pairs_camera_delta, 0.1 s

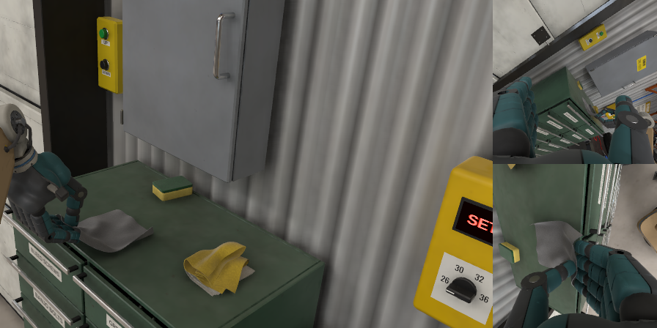R -381 123 1032, 19 71 68, -62 63 -47, 0, tips 0 -11 177, 43 10 182, 14 10 182, -14 10 182, -43 10 182. L -894 -24 1175, 88 -8 47, 33 -59 -73, 156, tips 0 96 180, 43 -93 184, 14 -93 184, -14 -93 184, -43 -93 184. Camera 634, 9 -91 -40

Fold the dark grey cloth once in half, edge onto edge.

R: position x=-2 y=-3 z=-4 rotation rx=+1.3 ry=+1.1 rz=-1.1 thumb thumb_x=+0 thumb_y=+5 thumb_z=-2 index index_x=+0 index_y=-3 index_z=-1 middle middle_x=+0 middle_y=-3 middle_z=-1 ring ring_x=+0 ring_y=-3 ring_z=-1 little little_x=+0 little_y=-3 little_z=-1 | L: position x=-1 y=+0 z=-1 rotation rx=-0.1 ry=-0.1 rz=+0.0 thumb thumb_x=+0 thumb_y=+0 thumb_z=+0 index index_x=+0 index_y=+1 index_z=+0 middle middle_x=+0 middle_y=+1 middle_z=+0 ring ring_x=+0 ring_y=+1 ring_z=+0 little little_x=+0 little_y=+1 little_z=+0
